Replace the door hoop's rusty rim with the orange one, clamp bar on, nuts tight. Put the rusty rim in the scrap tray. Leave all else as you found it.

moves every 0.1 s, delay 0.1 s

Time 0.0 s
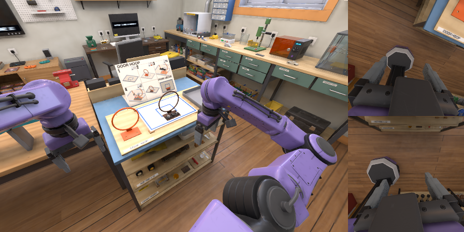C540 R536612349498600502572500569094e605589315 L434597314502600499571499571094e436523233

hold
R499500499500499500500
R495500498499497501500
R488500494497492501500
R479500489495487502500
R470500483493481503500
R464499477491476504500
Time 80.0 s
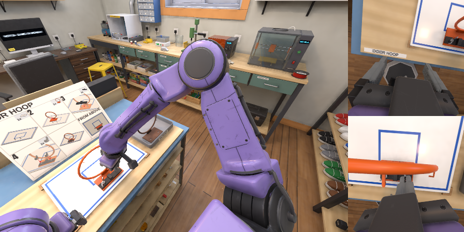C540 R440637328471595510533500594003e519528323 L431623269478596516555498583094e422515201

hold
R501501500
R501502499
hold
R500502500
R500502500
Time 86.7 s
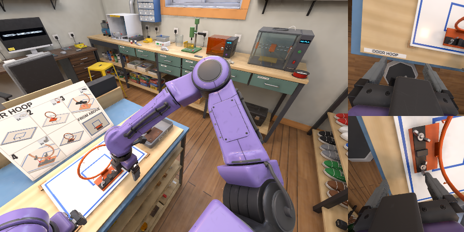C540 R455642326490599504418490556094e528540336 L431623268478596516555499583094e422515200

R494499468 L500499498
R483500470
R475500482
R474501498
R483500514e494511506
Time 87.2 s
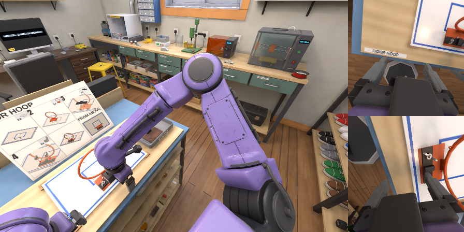C540 R451642316491599504418490556094e521537332 L431623269478596516555499583094e422515201

R496501524
R511501530
R521501529
R525503520
R524502500
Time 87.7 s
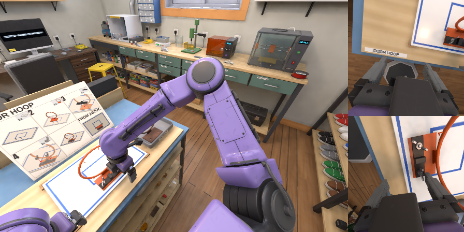C540 R452643327490599504418489556094e524541336 L430623269478596516555499583094e422515201

R514499482
R501498470
R486498468e478496490
R477500472
R473501488
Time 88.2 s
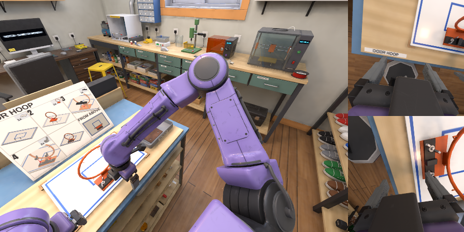C540 R454642318490599505418489556094e525538334 L430623269478596516555499583094e422515201

R476500505
R488500521
R502499530
R516499531
R524499526e530502512
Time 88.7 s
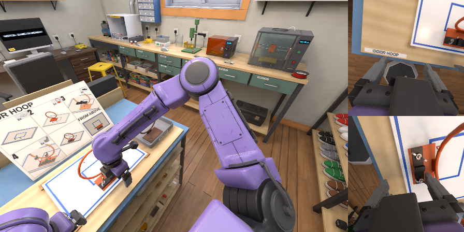C540 R448642323490599504418490556094e520540334 L431623269478596516555499583094e422515201

R527499509e527499508
R524500492
R511501478
R496501471
R482501473
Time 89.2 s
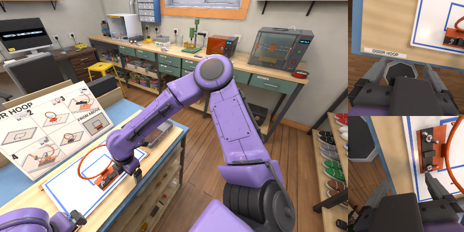C540 R457642322490599504418489556094e529539336 L430623269478596516555499583094e421515201

R474501479
R474500494
R478499508
R492499523e504510509
R506500531e518509513
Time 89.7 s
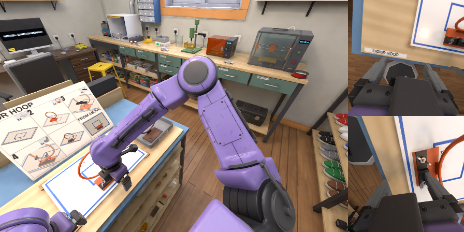C540 R447643318491599504418490556094e519539332 L431623269478596516555499583094e422515201

R519500528e526505513
R525500518
R523500504
R518500493
R512500490
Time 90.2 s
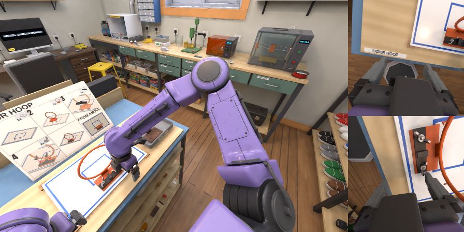C540 R455643326490599504418489556094e527541337 L430623269478596516555499583094e422515201

R506500490
hold
hold
hold
R499500498
hold
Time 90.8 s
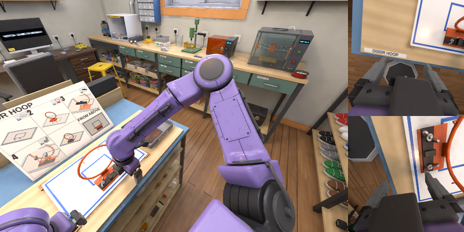C540 R457643324490599505418489556094e529539336 L430623269478596516555499583094e422515201

R499499498
R500494498
R501488498499501501460
R499487499498508502460
R496491501497516504460
R492496503496526505466e501496497
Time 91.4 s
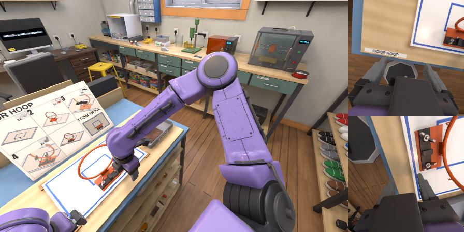C540 R457639324489599504421489561049e530538335 L430623269478596516555499583094e422515201

R489498504495534507500
R487498503494540508500
R486497502493542509500
R487497502493543509500e492487488
R487497503493543509500
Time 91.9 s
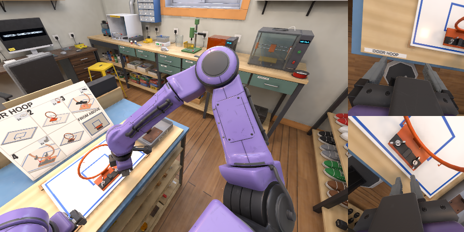C540 R452638324480598504467489594024e529534332 L431623269478596516555499583094e422515201

R487497504493541509500
R487497505494539508500
R485499506495532507500
R483502507496525506500
R483504507498515504500
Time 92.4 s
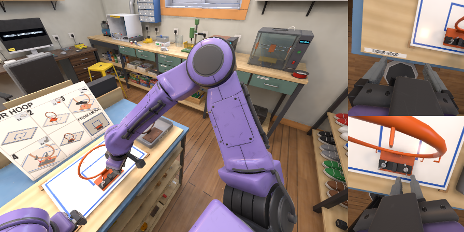C540 R445637326472595509525498597024e523528325 L431623269478596516555499583094e422515201

R485505505499507502500
R490504503
hold
R499500500500500500500
hold
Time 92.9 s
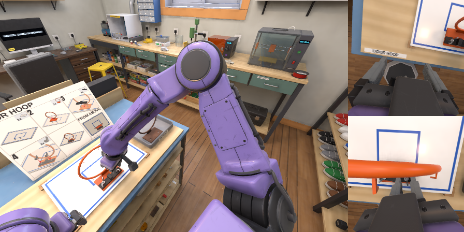C540 R440639328470595510534500594024e518528323 L431623269478596516555499583094e422515201

hold
R500504500500497500500e501505506
R499507500500495500500e501508508
R499509500500494500500
R500507500500494500500
R500504500
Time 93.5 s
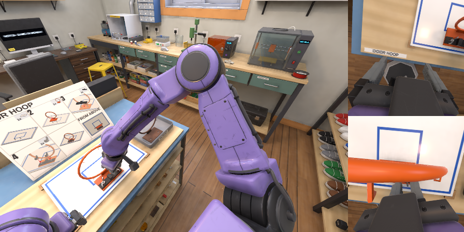C540 R440641328470595509530500595024e518530325 L431623269478596516555499583094e422515201

R500502500
R500501500
hold
hold
R500500500500500500476
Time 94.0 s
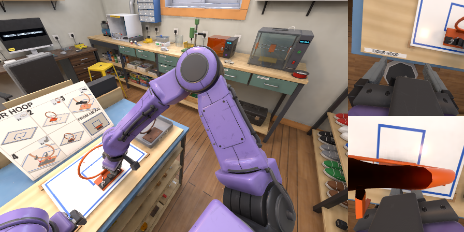C540 R440642328470595508527500596024e518532326 L431623269478596516555499583094e422515201

hold
hold
hold
R500500499500501500500
R500500500500507500500
R500500500500514500500
